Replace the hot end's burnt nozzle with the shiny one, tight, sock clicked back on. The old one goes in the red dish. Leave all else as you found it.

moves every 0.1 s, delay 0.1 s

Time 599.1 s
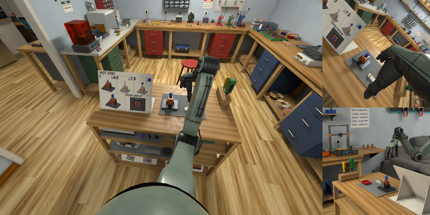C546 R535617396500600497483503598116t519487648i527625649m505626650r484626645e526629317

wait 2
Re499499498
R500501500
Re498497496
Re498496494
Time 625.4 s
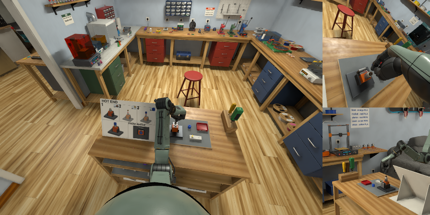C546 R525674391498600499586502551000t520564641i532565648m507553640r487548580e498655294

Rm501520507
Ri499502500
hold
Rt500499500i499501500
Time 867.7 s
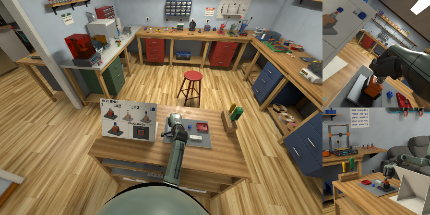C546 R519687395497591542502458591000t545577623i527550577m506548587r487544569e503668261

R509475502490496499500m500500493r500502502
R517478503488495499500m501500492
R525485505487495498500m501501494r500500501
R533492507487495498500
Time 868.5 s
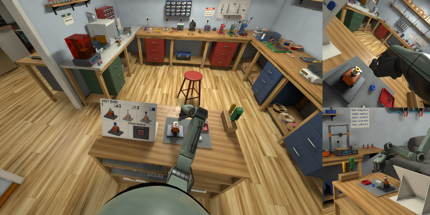C546 R544680399498600506486494599000t545577623i527550577m507549577r487545571e520654290

R533526507491497498500
R524525505495498498500
R515521502
R507512500
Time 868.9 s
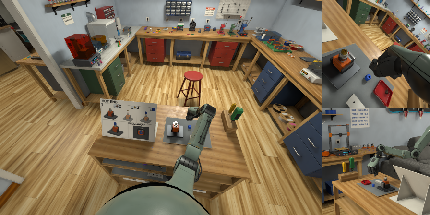C546 R555691401499600497482503598000t545577623i527550577m507549577r487545571e527648296

R501504500
hold
R499501500500500500500
R500500500
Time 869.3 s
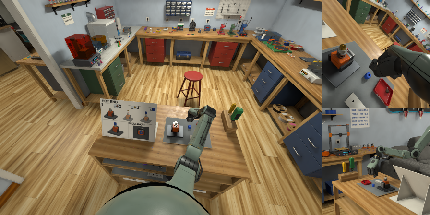C546 R556692401500600497482503598000t545577623i527550577m507549577r487545571e527648296

Rt498494506i500494514m499498505
Rt498470522i500500547m499499526r500500502
Rt485443529i503534571m500530562r500501505
Rt483429518i505577559m501569565r500503507
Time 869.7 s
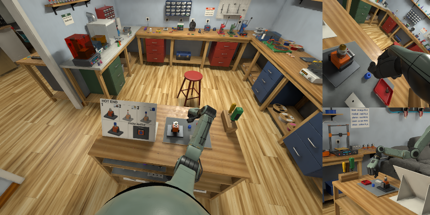C546 R556692401500600497482503598000t543549644i527549623m506548606r487545573e527648296

Rt480440504i505574527m502568544r500503507
Rt486462495i501545500m501546512
Rt491483496i500514497m501522500
hold
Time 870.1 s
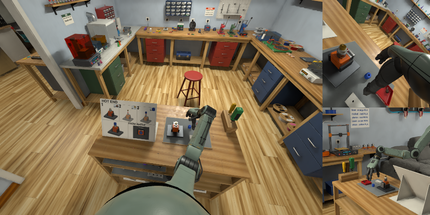C546 R556692401500600497482503598114t521489648i531624649m508618650r487548580e527648296

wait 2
Rm500501500
R500501500t500506501i500498500m500497500
R500504501t500508501i500495501m500494500
R500507501t500509501i500494500m500493500
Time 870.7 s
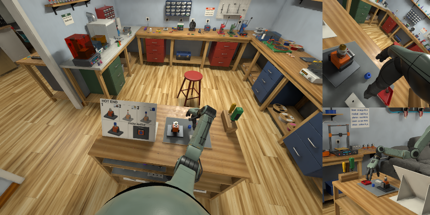C546 R556693401500600497483503598115t519490648i531623650m508624649r487548580e527648296

R501509501t500509500i500493500m500492500
R501512501t500509500i500491500m500491500
R501514501t500510500i500490500m500489500
R500514501t500511500i500489500m500489500
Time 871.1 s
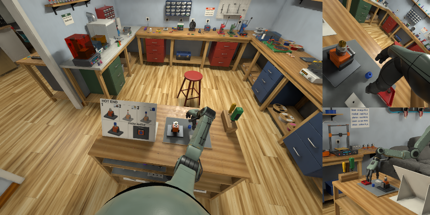C546 R556697402500600497482503598093t519502649i531613650m508613649r487548580e527648296

R500514500t500511500i500489500m500489500
R500514500t500512500i500489500m500489500
R500514500t500510500i500489500m500489500
R500513500t500510500i500489500m500489500
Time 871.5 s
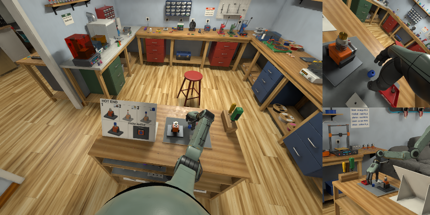C546 R556704402500600497482503598065t519515649i531599650m508599649r486548580e527648296

R500511500t500509500i500489500m500489500
R500509500t500501500i500498500m500499500
R500506500t501510498i499494499m500495499r500500497
R500504499t500499500i500498500m500498500r500501500
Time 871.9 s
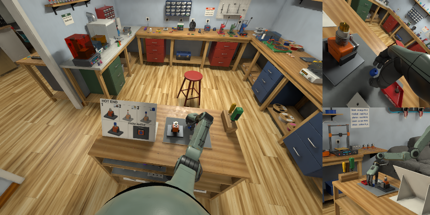C546 R556708402500600497482503598048t519523649i531590650m508590650r486548580e527648296

R500502500t500502500i500496500m500496500r500500501
Rt500503500i500498500r500500501
Rt501517497i499493499m500493498r500500497
Rt500501500i500498500m500498500r500499500
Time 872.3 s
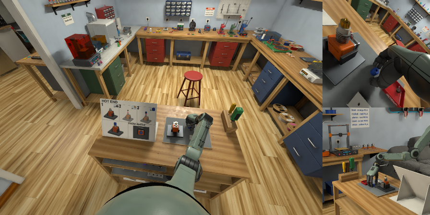C546 R557709402500600497482503598039t520528648i531585650m508586649r487549580e527648296

Rt499500501i500497501m500497501r500500501
Rt499498502i501498501m500498502
Rt500502501i500496500m500496501
Rt500504500i500494500m500495500
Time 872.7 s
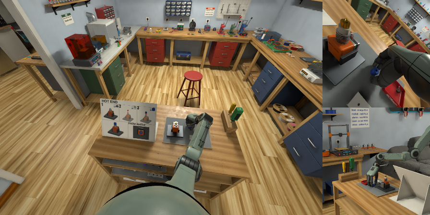C546 R556709402500600497482503598031t519532649i531581650m508582650r487548580e527648296

Rt500505500i500494500m500494500
Rt500505500i500495500m500494500
Rt500504500i500494500m500494500
Rt500499500i500497500m500499500
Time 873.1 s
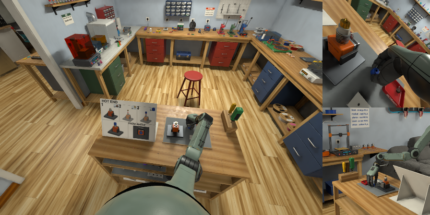C546 R556709402500600497482503598020t520536649i531575650m508575650r487548580e527648296

Rt501511497i499495498m499495497r500500498
Rt502522493i498491496m499491495r500500496
Rt503529489i498488495m499488494
Rr500500496
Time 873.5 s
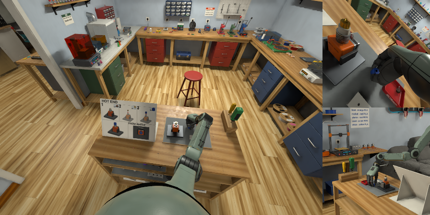C546 R556709402500600497482503598017t520538648i530573650m508574649r487549577e527648296

Rt502526490i498487495m500488495r500500497
Rt502525491i498486495r500500497
Rr500501497
hold
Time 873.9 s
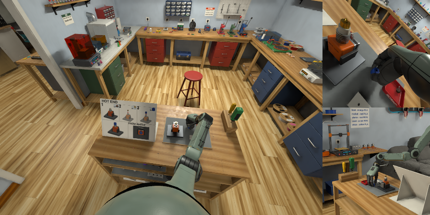C546 R557709402500600497482503598016t520539648i531573650m508574649r487549573e527648296

Rr500501497
hold
R500499500r500501497
R500496500
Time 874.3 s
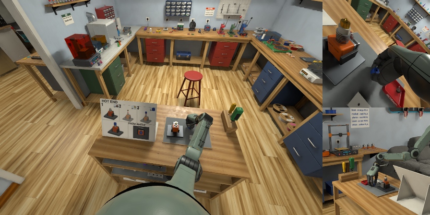C546 R556709402500600497482503598016t520539648i532573650m508574649r486550570e527648296

R500492500
R500488499r500501499
R499484499
R499478500
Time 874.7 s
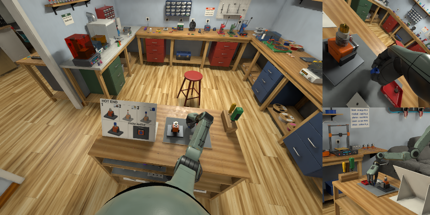C546 R556705401500600497482503598016t520539648i532573650m508574649r486551568e527649296

R498473500
R496471499
R495472498
R494474498
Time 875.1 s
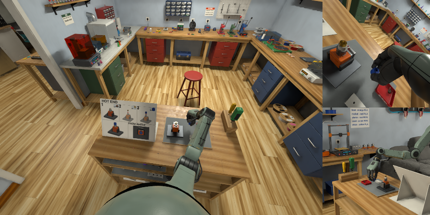C546 R555693401500600498483502598016t520539648i532573650m508574649r486551568e526649296

R493475498
R490474497
R485473495
R481474494
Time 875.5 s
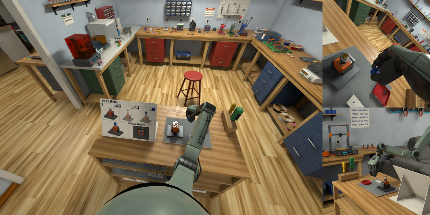C546 R551681400500600498483502598016t520539648i532573650m508574649r486551568e524649296

R479479494
R478486493
R477493492
R474498492
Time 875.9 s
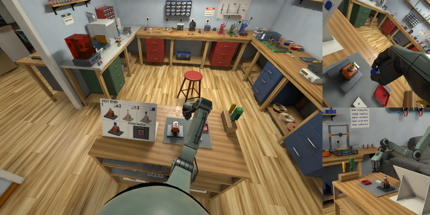C546 R542673397500600498483502598016t520539648i532573650m508574649r486551568e520652294

R473500491
R473501492
R475503492
R481507494
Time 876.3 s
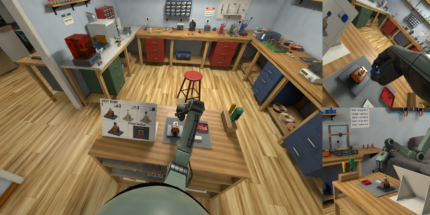C546 R530673393500600498483502598016t520539648i532573650m508574649r486551568e514656290

R489510497
R495507499
hold
hold
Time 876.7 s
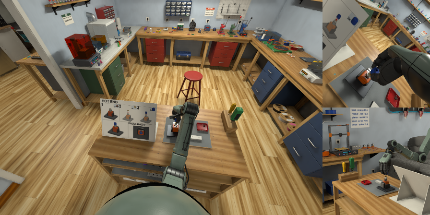C546 R526676392500600497483503598016t520539648i532573650m508574649r486551568e513657288

hold
R500501500
R500504500
R500506500
R500507501
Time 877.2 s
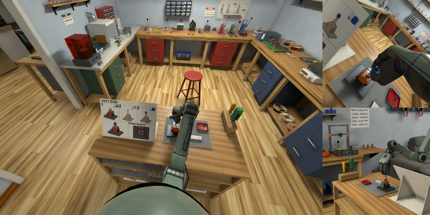C546 R526677392500600497482503598016t520539648i532573650m508574649r486551568e512657288

R500507500
R500507500
R500506500
R500504500
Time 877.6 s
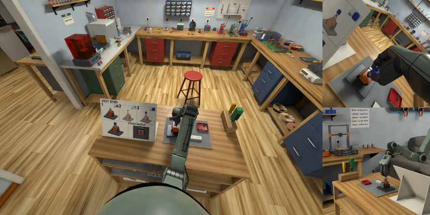C546 R526680392500600497482503598016t520539648i532573650m508574649r486551568e512658287

R500504499
R500504499
R500503500
R500503500
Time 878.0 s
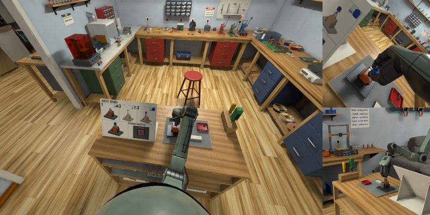C546 R526682392500600497482503598016t520539648i532573650m508574649r486551568e512658286

R500502500
hold
hold
R500501500
R500503501
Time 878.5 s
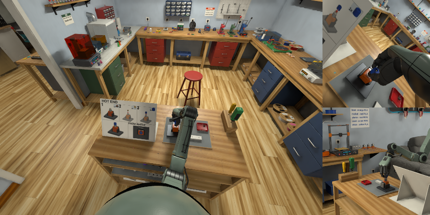C546 R526683392500600497482503598016t520539648i532573650m508574649r486551568e512658286

R500504500
R500503500
R500503500
R500504500
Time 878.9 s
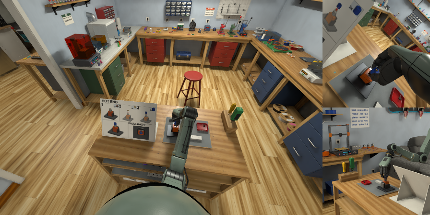C546 R526684392500600497482503598016t520539648i532573649m508574649r486551568e512659286

R500506500
R500507500
R500507500
hold
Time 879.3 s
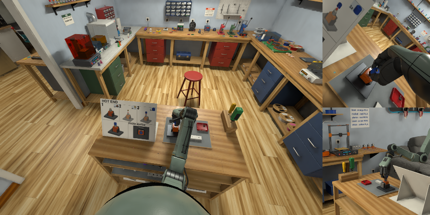C546 R526685392500600498482502598016t520539648i532573649m508574649r486551568e512659286

hold
R500505500
R500502500
R500500500
R500499500
R500498500
R500497500
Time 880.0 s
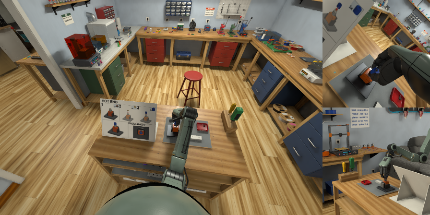C546 R526684392500600497482503598016t520539648i532573649m508574649r486551568e512659286

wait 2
R500499500
R500500500t501520494i497489497m499491497
Rt500507498i499496499m500497499
Rt500499500i500501500m500501500
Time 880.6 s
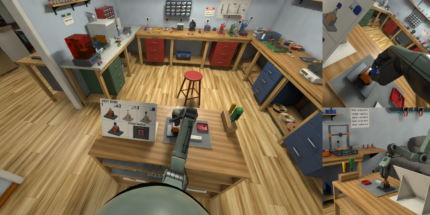C546 R526684392500600497482503598017t520538648i531574650m508574650r486551568e512659286

hold
Ri500501500m500501500
Rt500500499i500501500m500501500
Rt500498500i500503500m500503500
Rt500493500i500507500m500507500r500499503
Rt500489500i500510500m500510500r500498507
Rt500490500i499509500m500509500r500497508
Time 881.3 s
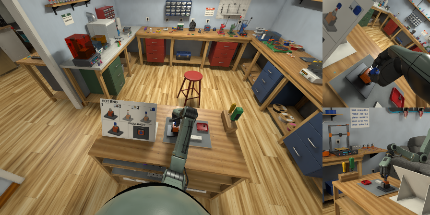C546 R526684392500600497483503598029t520533648i532580650m508580650r486551569e512659286

Rr500498508
hold
Ri500501500r500500503
R500496500t500496500i500504500m500504500
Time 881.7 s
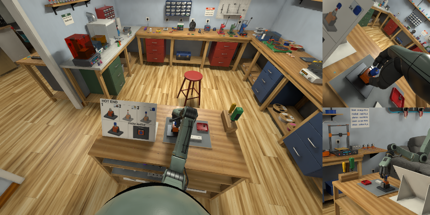C546 R526684392500600497482503598044t520525648i531587650m508587650r487548578e512659286

R500491500t500498500i500502500m500502500r500500501
R500485500t500495500i500505500m500505500
R500480500t500498500i500502500m500501500
R501475498t500495500i500505500m500505500
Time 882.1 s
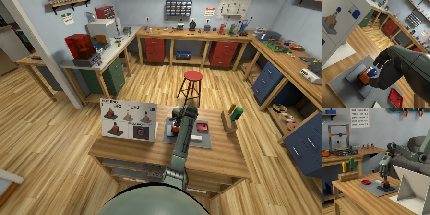C546 R526679392500600497482503598051t520521648i531591650m508591650r487548579e512657288

R502471495t500499500i500501500m500501500
R504467490t500496500i500504500m500504500
R507464484t500499500i500501500m500501500
R510465478t500495500i500504500m500504500
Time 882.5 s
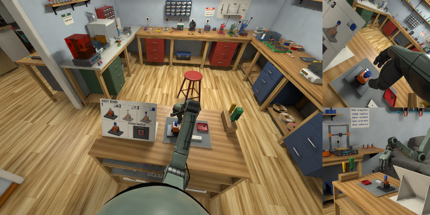C546 R527666388500600498483502598058t519518648i531594650m508594650r487548579e515656290

R513468474t500499500i500501500m500501500
R515473470t500496500i500504500m500504500
R515478468t500499500i500501500m500501500
R513485471t500496500i500504500m500504500
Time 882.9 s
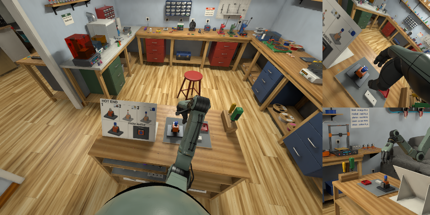C546 R533652376500600498483502598064t519515648i531597650m508598650r487548579e519656288

R511490477t500493500i500507500m500507500
R506495487t500490500i500510500m500510500
Rt500489500i500511500m500511500
Rt500489500i500511500m500511500
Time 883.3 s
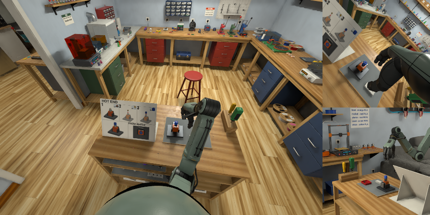C546 R537648368500600498483502598080t519507648i531606650m508606650r487548579e521656287

Rt500489500i500511500m500511500
Rt500488500i500510500m500511500
R500500499t500489499i500507500m500511500
hold
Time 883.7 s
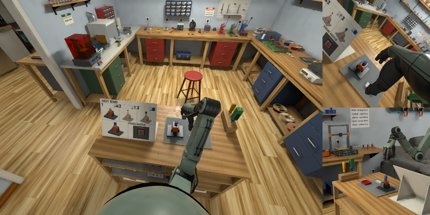C546 R537648368500600497482503598109t519492648i531620650m509620650r487548579e521656287

R500500500i500504499
hold
hold
hold
